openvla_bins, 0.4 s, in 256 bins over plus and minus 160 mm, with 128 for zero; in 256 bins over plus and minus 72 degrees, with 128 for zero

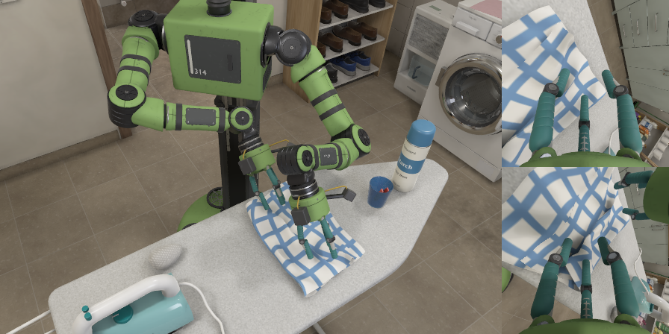R 66 88 1073, 42 91 5, 39 -13 -91, 46. L 171 194 967, 33 92 23, 46 6 -88, 57. Camera 1757, 0 -71 -71

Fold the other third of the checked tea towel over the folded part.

124 141 140 128 128 128 60 124 139 142 128 128 128 69
